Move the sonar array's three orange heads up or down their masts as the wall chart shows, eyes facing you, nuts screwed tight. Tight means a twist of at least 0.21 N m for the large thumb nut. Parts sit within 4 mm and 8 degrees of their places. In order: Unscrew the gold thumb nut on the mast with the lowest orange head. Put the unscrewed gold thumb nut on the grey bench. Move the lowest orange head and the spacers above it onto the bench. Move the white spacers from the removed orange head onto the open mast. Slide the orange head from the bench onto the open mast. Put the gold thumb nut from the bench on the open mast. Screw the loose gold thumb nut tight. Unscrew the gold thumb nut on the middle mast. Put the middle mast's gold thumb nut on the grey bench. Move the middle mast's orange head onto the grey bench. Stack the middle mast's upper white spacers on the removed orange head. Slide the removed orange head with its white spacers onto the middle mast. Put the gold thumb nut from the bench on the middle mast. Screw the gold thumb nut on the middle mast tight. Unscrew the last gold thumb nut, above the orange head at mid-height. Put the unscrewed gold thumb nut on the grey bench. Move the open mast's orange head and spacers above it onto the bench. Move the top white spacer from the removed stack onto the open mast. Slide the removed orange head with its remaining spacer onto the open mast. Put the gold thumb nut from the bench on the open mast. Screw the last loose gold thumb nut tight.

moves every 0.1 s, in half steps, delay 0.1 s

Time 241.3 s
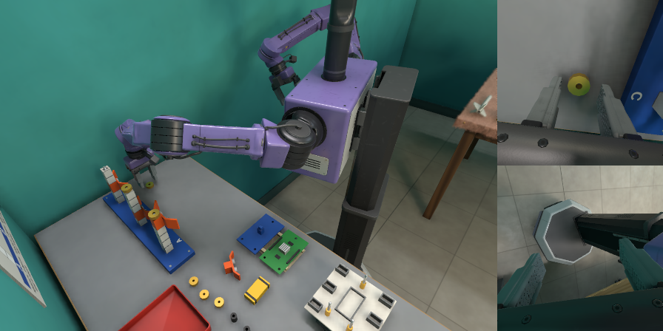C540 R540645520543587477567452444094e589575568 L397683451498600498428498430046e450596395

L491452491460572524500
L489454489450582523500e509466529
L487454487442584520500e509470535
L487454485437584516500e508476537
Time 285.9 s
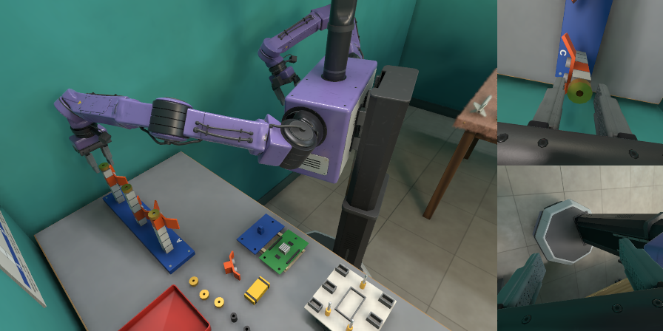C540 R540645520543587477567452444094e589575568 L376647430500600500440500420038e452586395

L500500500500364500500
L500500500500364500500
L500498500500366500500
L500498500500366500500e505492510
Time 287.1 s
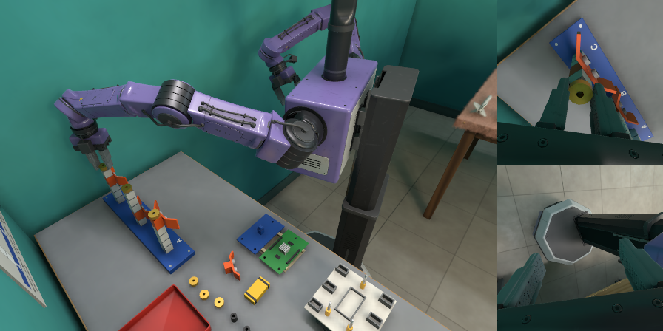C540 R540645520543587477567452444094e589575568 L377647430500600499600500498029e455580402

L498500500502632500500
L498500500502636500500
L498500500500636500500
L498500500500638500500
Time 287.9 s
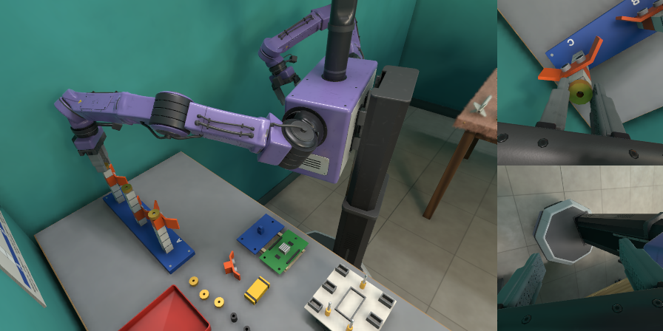C540 R540645520543587477567452444094e589575568 L377647430500600500496500400029e453584397

L498500500500636500500
L498500500500638500500
L498500500500638500500
L498500500500638500500e495518488
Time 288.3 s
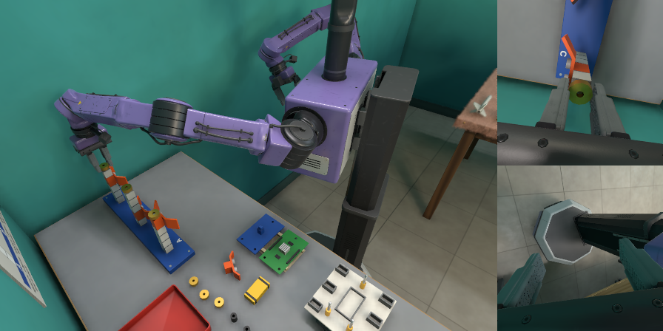C540 R540645520543587477567452444094e589575568 L377647430500600500425500434029e452586395

L498500500500638500500
L498500500500636500500
L498500500500636500500
L498500500500636500500
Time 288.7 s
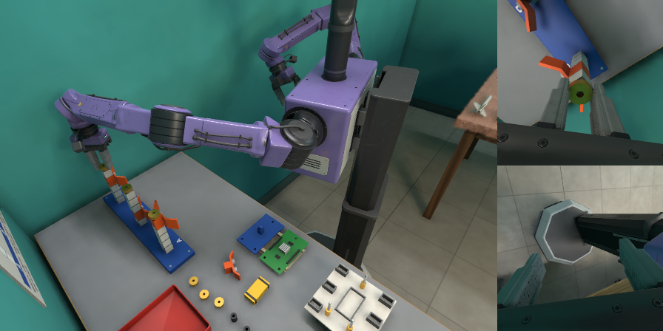C540 R540645520543587477567452444094e589575568 L377647430500600499401500511029e452589393

L498500500500638500500e495520490
L498500500500638500500
L498500500500638498500
L498500500500636498500
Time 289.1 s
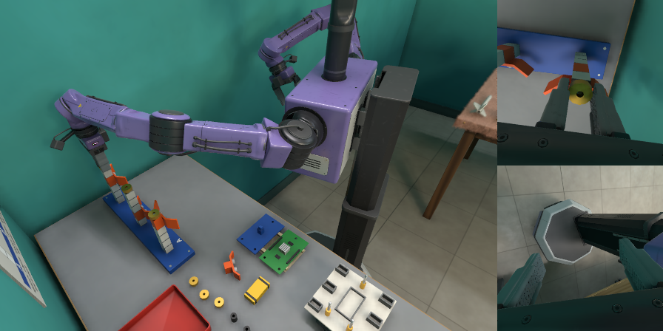C540 R540645520543587477567452444094e589575568 L377647430500600500440500580029e451591391

L498500500500636500500
L498500500500636500500
L498500500500630500500e499518494
L498500500500590500500
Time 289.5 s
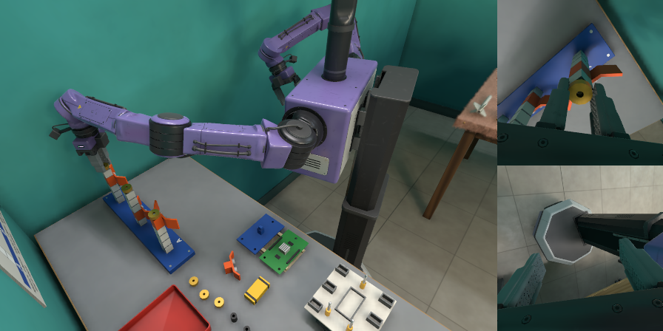C540 R540645520543587477567452444094e589575568 L377647430500600500518500598029e451593391

L498500500500546500500
hold
hold
hold
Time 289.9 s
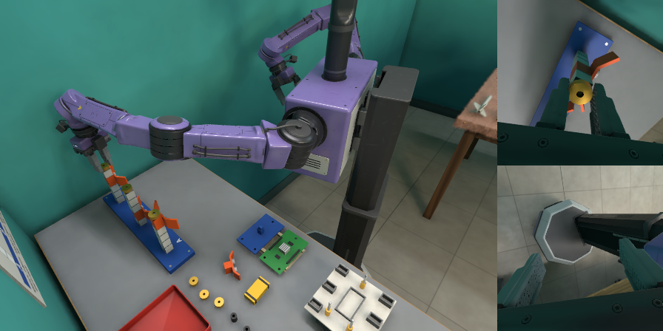C540 R540645520543587477567452444094e589575568 L377647430500600500546500589029e450595391

L498500500500454502510
L498500500500410502509
L500500500500374500500
L502500500500366500500
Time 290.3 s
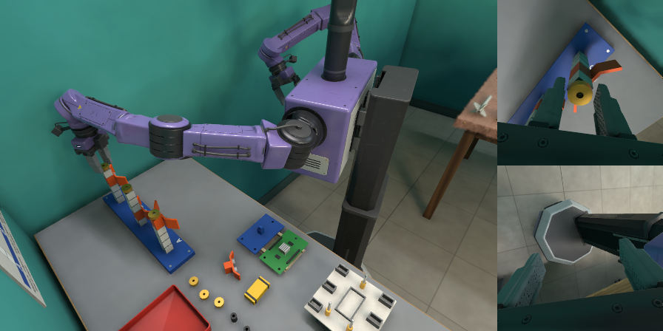C540 R540645520543587477567452444094e589575568 L376647430500600500516500599038e450594391

L502498500500364500500
L500498500500364500500e502492504
L500500500500366500500
L500500500500366500500
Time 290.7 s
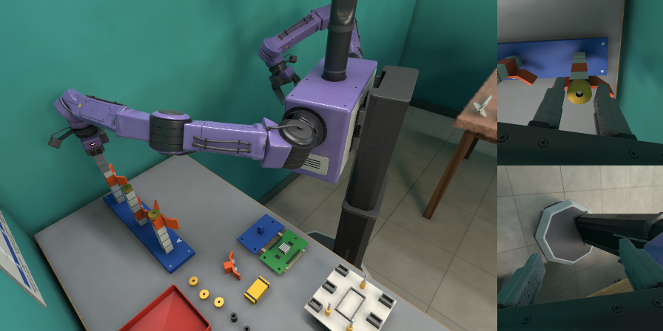C540 R540645520543587477567452444094e589575568 L376647430500600500439500579038e451591392

L500500500500366500500
L500498498500364500500
L500500500500364500500
L500498500500364500500e503488508
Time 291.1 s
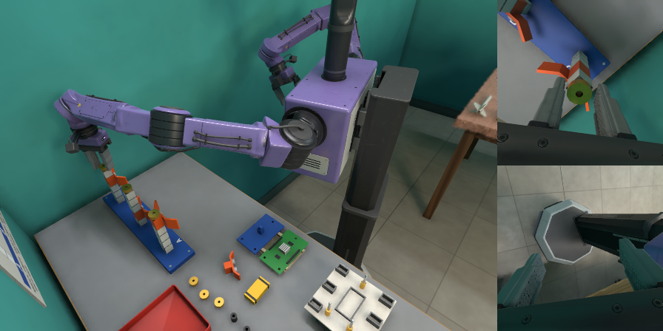C540 R540645520543587477567452444094e589575568 L376647430500600500400500509038e451589393

L500500500500366500500
L500498498500366500500
L500500500500366500500
L502500500500364500500
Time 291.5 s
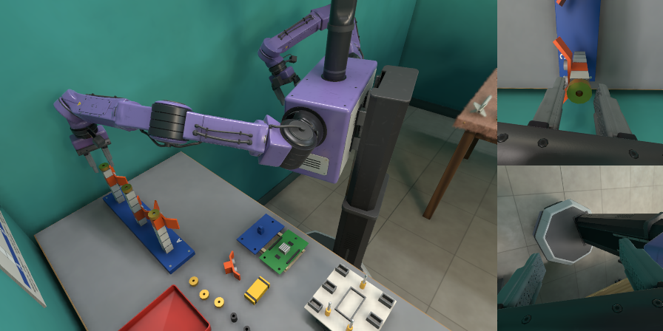C540 R540645520543587477567452444094e589575568 L376647430500600500425500434038e452587394

L500500500500364500500e505490508
L502500500500364500500
L500500500500366500500
L500498500500366500500
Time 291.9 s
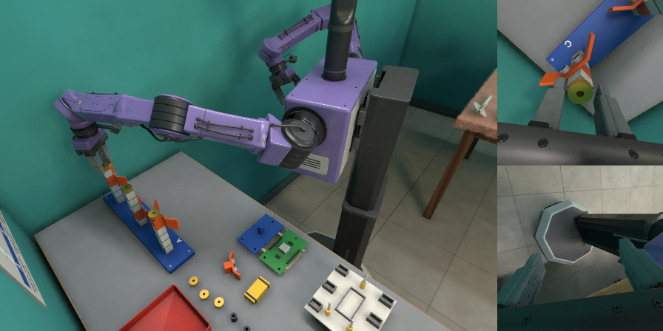C540 R540645520543587477567452444094e589575568 L377647430500600500498500400038e453585396

L500498500500366500500
L500498500500364500500
L500500500500364500500e507490511
L500500500500364500500
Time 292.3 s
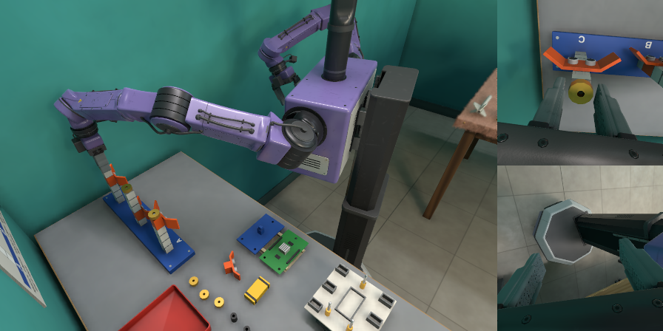C540 R540645520543587477567452444094e589575568 L376647430500600500572500430038e454582399

L500500500500366500500
L500500500500380502462
L500500500500460502500
L498500500500550502500e497504488
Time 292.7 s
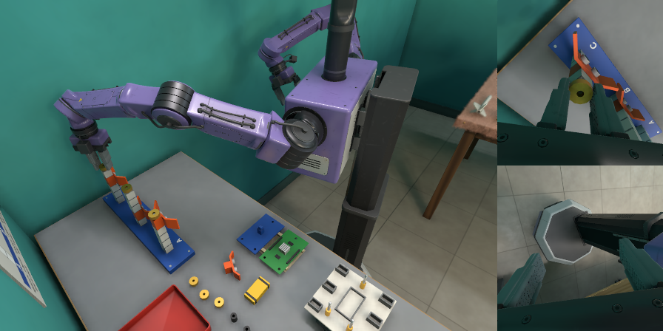C540 R540645520543587477567452444094e589575568 L377647430500600500600500500028e454581402

L498500500500618500500
L498500500500640500500
L498500500500646500500
L498500500500646500500
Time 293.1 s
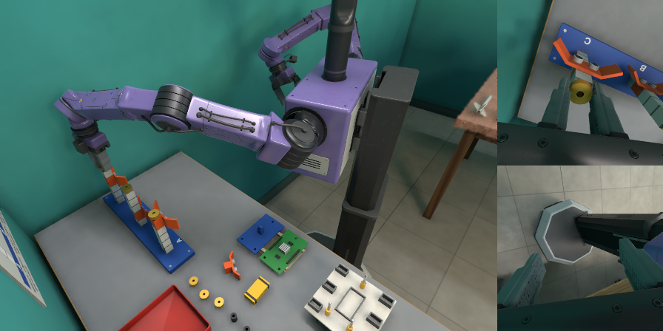C540 R540645520543587477567452444094e589575568 L377647430500600500581500441027e454581400

L498500500500646500500e494516480
L498500500500646500500
L498500500500646500500
L498500500500646500500
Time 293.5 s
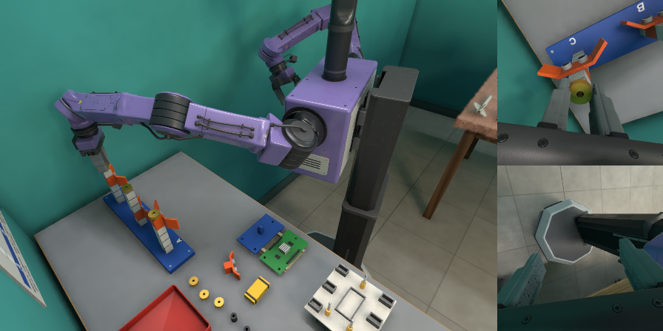C540 R540645520543587477567452444094e589575568 L377647430500600500506500400027e453584397

L498500500500646500500
L498500500500646500500
L498500500500646500500e495520486
L498500500500646500500
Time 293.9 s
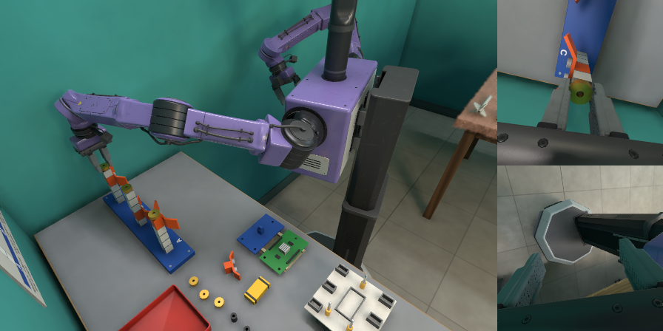C540 R540645520543587477567452444094e589575568 L377647430500600500428500431027e452586395

L498500500500646500500
L498500500500648500500
L498500500500648500500
L498500500500646500500e497520490
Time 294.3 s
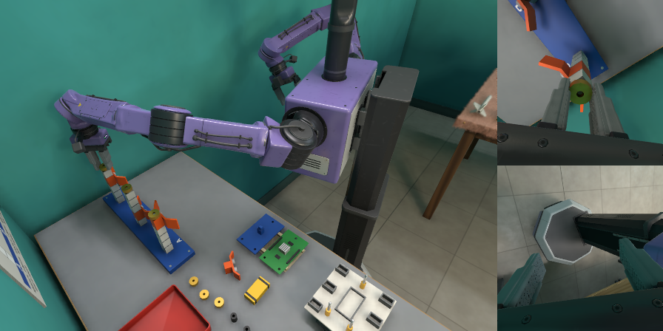C540 R540645520543587477567452444094e589575568 L377647430500600500401500512027e452589393

L498500500500646500500
L498500500500646500500
L498500500500646500500
L498500500500642500500
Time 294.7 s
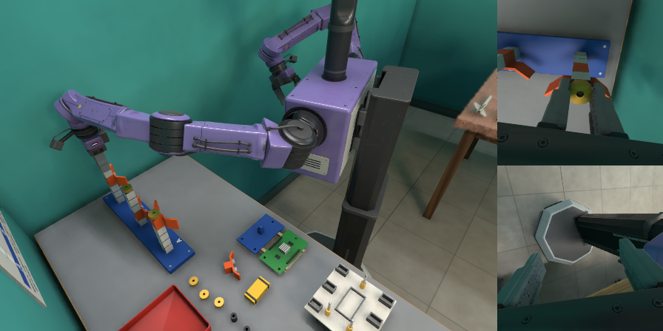C540 R540645520543587477567452444094e589575568 L377647430500600500445500584027e451592392

L498500500500616500500
L498500500500588500500
L498500500500566500500
L498500500500560500500e500512496
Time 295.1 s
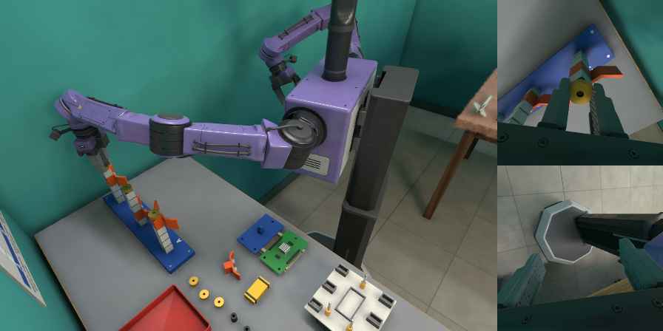C540 R540645520543587477567452444094e589575568 L377648430500600500509500600027e451593391

L498500500500558500500
L498500500500556500500
L498500500500540500500
L500500500500488500500
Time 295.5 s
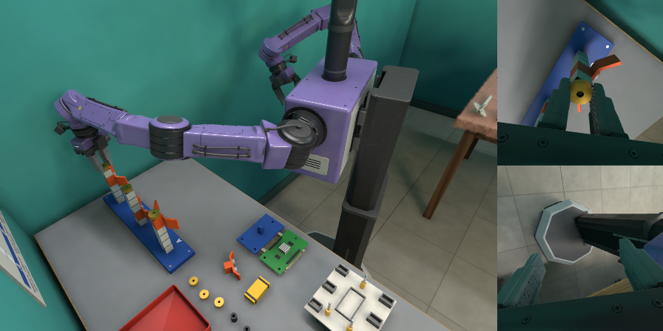C540 R540645520543587477567452444094e589575568 L377648430500600500540500592027e450595391

hold
hold
hold
hold
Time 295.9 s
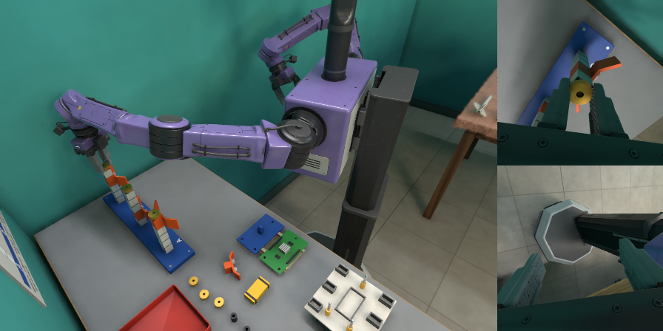C540 R540645520543587477567452444094e589575568 L377648430500600500533500594027e450594391

L500500500500498500519
hold
hold
hold
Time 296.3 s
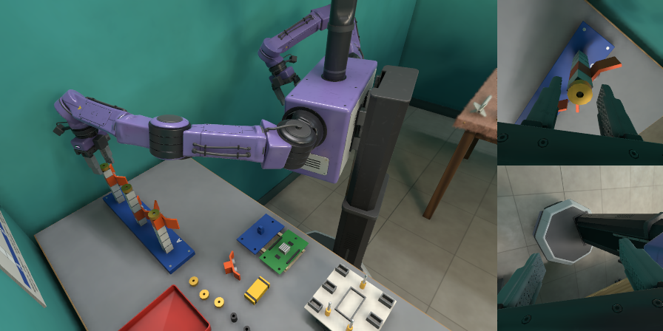C540 R540645520543587477567452444094e589575568 L377648430500600500532500595046e450594391

L500492500
L500472500500498500500
L508450501
L522434504
L543426506500498500500
